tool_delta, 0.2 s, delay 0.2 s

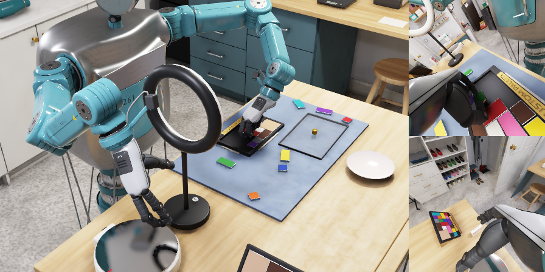R -79 681 799, 56 75 34, -5 44 -90, 96, tips 15 -12 123, 21 106 124, 4 106 125. L 132 977 1424, -9 99 7, 62 0 79, 13, tips 18 -27 107, 17 -65 108, 6 -45 62. Base. Camera 1010, -1 57 82, 100 1 0

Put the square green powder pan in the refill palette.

R500500500 L495503510500504499487t500495498i501506498m500500500
